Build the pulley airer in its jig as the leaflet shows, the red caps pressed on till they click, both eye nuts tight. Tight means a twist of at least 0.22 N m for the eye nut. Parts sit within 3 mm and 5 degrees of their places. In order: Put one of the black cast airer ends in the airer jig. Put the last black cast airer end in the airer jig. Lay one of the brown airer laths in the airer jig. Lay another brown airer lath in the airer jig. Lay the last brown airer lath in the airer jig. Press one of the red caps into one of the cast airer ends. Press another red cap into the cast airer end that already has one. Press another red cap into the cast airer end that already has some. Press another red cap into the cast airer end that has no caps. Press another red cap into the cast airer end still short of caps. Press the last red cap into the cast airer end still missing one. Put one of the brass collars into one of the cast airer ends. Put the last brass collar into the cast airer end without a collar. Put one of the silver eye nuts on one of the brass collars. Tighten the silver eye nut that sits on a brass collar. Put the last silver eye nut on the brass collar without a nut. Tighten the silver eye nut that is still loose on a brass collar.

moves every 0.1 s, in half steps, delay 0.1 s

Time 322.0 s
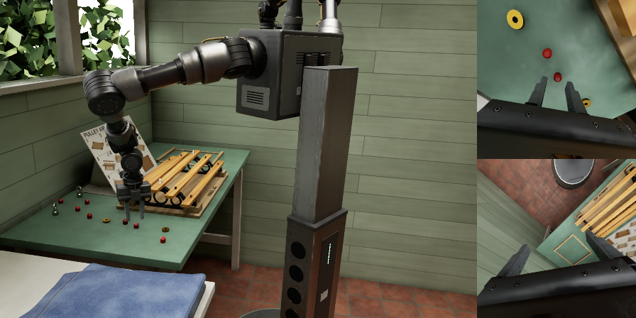C517 R534524712500600500431500428110e596442699 L416657561500600500591500541037e410541520

L500502502
L500502502
hold
hold
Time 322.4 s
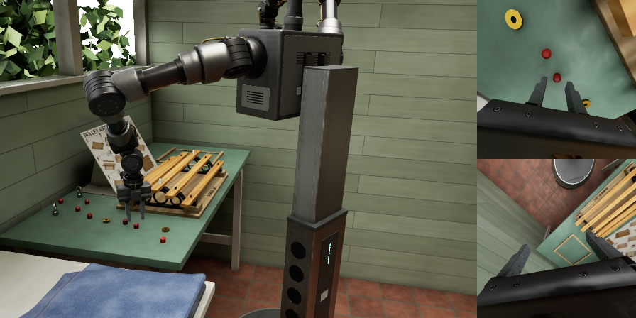C517 R534524712500600500431500428110e596442699 L416658562500600500591500541037e410541520

hold
L499512504
L498526508
L498536508e500522527
L499534504
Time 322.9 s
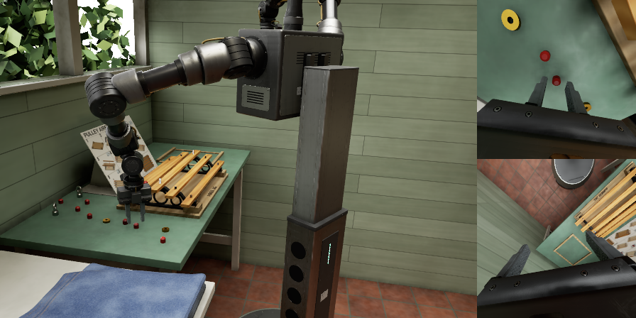C517 R534524712500600500431500428110e596442699 L416661562500600501591500542037e410543522

L498522501
hold
hold
L502500499500500502464
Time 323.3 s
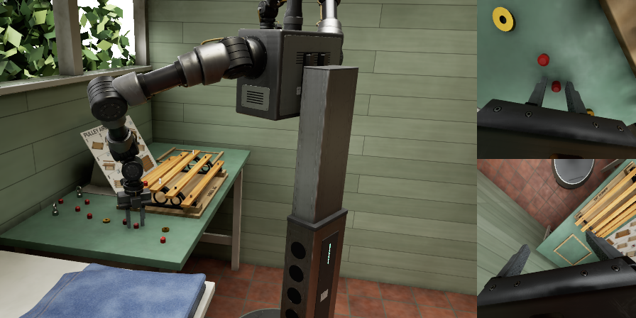C517 R534524712500600500431500428110e596442699 L416665563500600500591500542037e411545525

hold
L500500500
hold
hold
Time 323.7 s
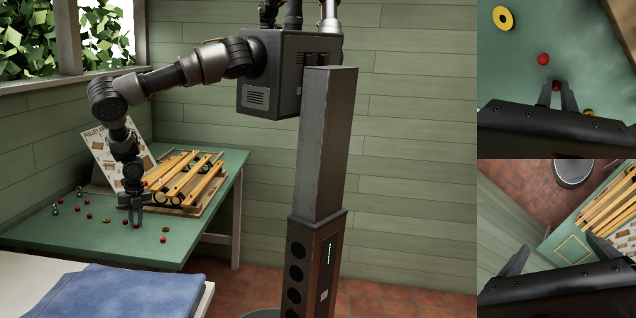C517 R534524712500600500431500428110e596442699 L416665563499600500591500542018e411546525

hold
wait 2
L506470501
L513436505
L535400517500502500500
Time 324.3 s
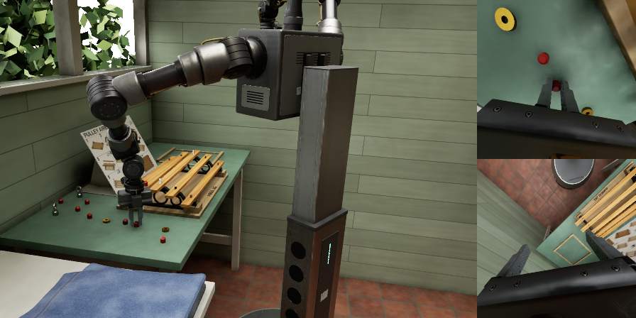C517 R533524712500600500431500428110e596442699 L416662563499600500591500541018e410545524

L561384527
L584382545e483454521
L596396556499500498500e480468559
L605418570e476484601
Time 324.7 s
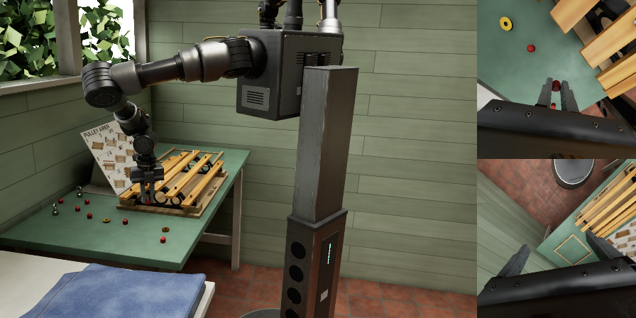C517 R534524712500600500431500428110e596442699 L428640569499600501591500541018e409535521

L611438578499498498500e481498639
L615472587498496500500
L614500591
L601526584
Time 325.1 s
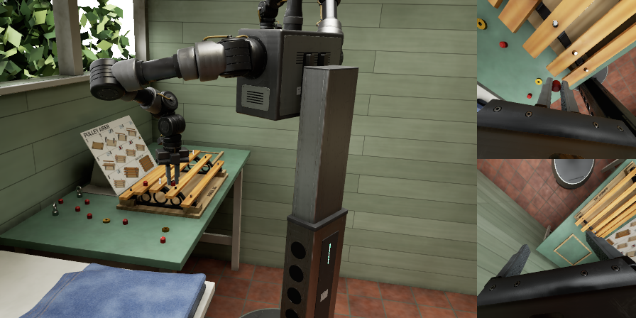C517 R533524712500600500431500428110e596442699 L449631584500600500591500542018e405534545

L577538566500502500500
L543534537
L515522514
L498510501
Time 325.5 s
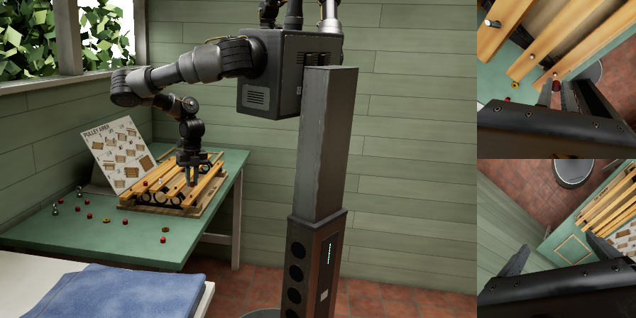C517 R534524713500600500431500428110e596442699 L462637595500600500591501542018e411544571

L496508499
hold
L500502502
hold
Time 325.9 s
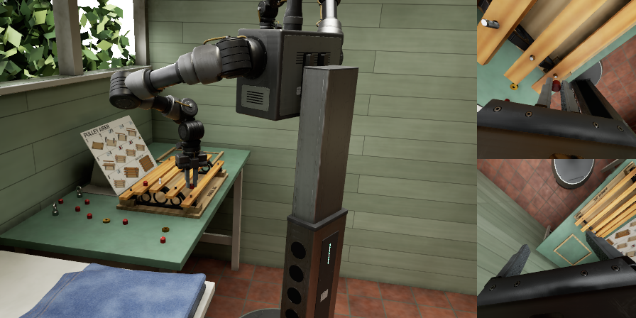C517 R533524712500600500431500428110e596442699 L462638595500600500591500542018e411545570

L500502500
hold
hold
hold
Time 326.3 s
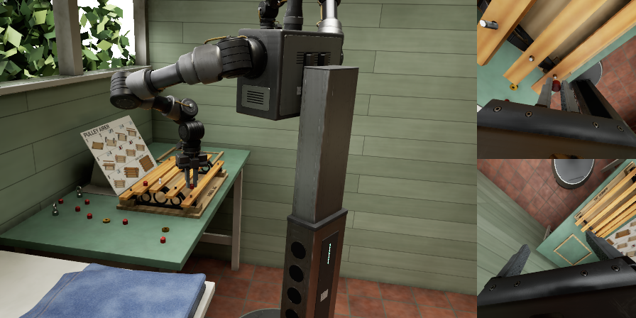C517 R534524712500600500431500428110e596442699 L462638595500600500591500542018e411545570

hold
hold
L498510501
L494520501
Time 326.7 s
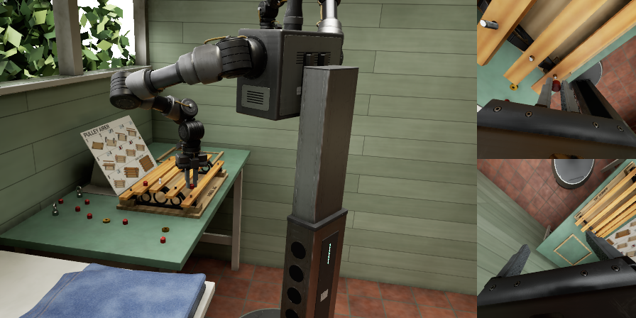C517 R534524712500600500431500428110e596442699 L462638595500600500591500542018e411545570

L494530499
L496530499
L499528498
L500520500
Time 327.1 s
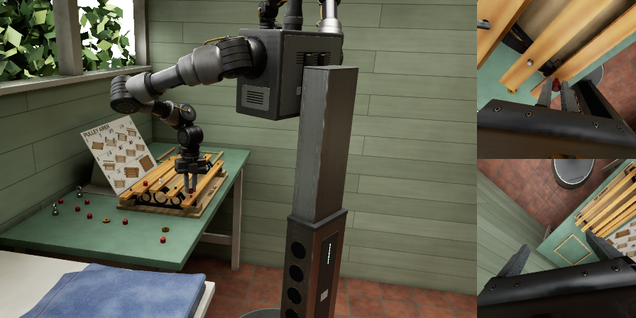C517 R534524712500600500431500428110e596442699 L461644595500600500591500542018e412549568

hold
hold
hold
hold
L498508500
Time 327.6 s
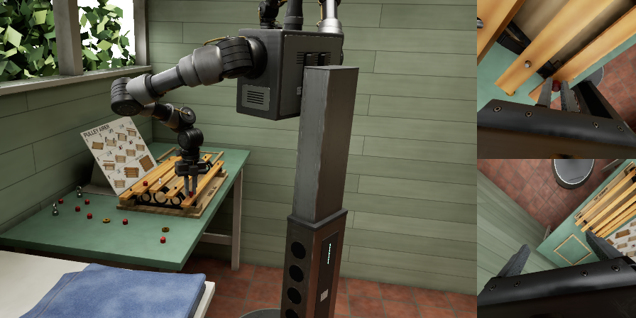C517 R534524712500600500431500428110e596442699 L461646595500600500591500542018e412550567

L498516500
L498518500
L498514500e501504502
hold
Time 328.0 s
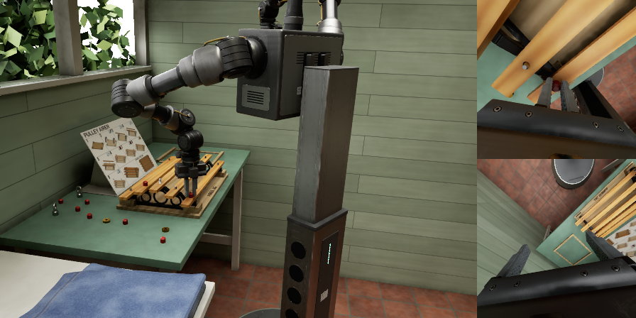C517 R534524712500600500431500428110e596442699 L461647595500600500591500542018e413552566

hold
L496504499
L496500499
hold
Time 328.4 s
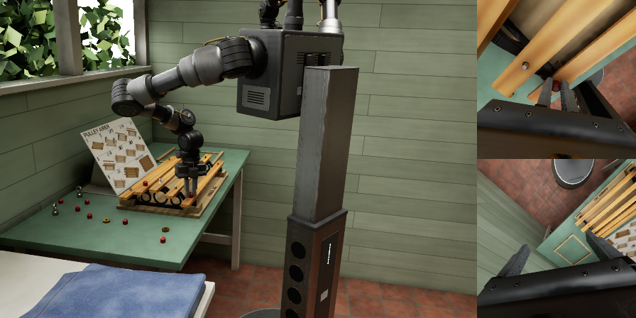C517 R534524712500600500431500428110e596442699 L461647595500600500591500542018e413551567

hold
hold
L498498501
L498498501500500500519
hold
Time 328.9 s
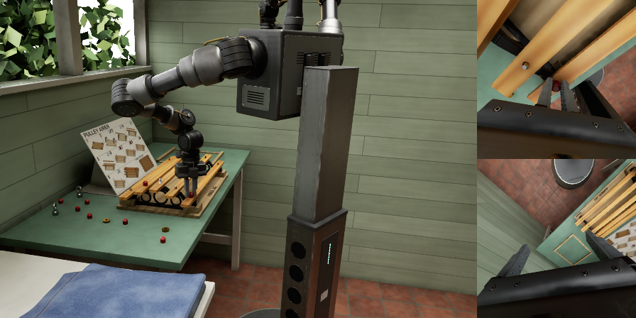C517 R534524712500600500431500428110e596442699 L461647595500600500591500542018e413551567

hold
hold
hold
hold
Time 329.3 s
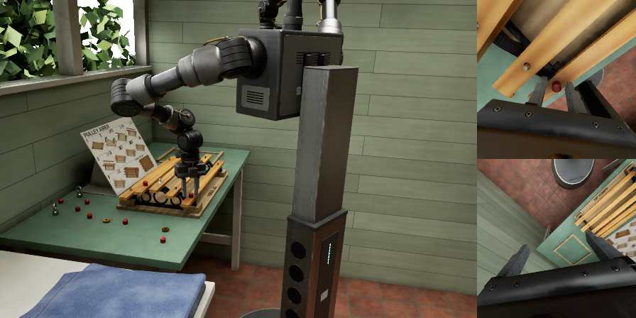C517 R534524712500600500431500428110e596442699 L461647595500600500591500542037e413551567

L500480498
L498462489
L493456459500498500500
L487470423
L476486385
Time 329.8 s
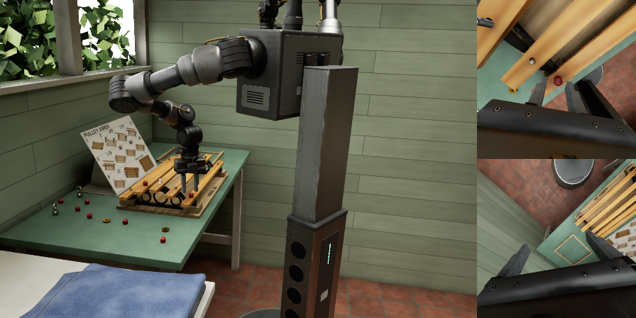C517 R534524712500600500431500428110e596442699 L460642593500600500591500542037e411547565

L467500363
L462516349e502482299
L461528351
L461546359
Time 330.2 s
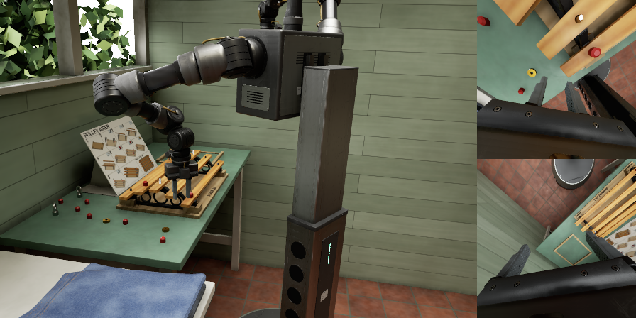C517 R534524712500600500431500428110e596442699 L455641569500600500590500543037e408544536

L461558369
L465562389500502500500
L469554415
L480538454
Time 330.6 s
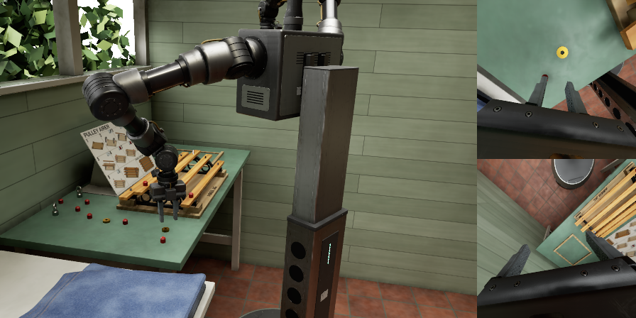C517 R534524712500600500431500428110e596442699 L447651544500600500590500543037e417541504

L490522483
L498512501
L501506502
L501504502
